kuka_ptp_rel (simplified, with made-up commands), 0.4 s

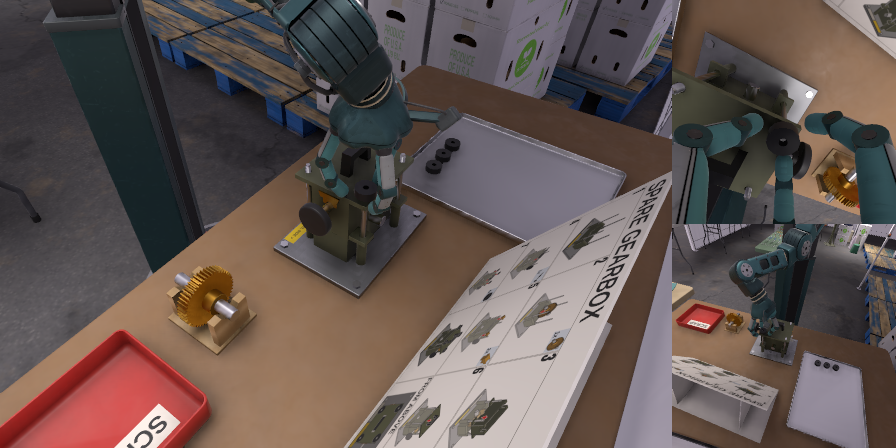R joints 76 37 50 37 -105 68, 255 -432 163, 0 0 -100, -76 -65 0, 46, tips 0 -32 153, 27 16 152, -27 15 152. Torso joints 817. Base. Camera 120 -893 571, 14 69 -70, 98 -19 1

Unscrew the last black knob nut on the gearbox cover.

PTP_REL {A1 0.72, A2 -7.52, A3 13.67, A4 2.76, A5 11.51, A6 23.92}
GRIP(46.3)
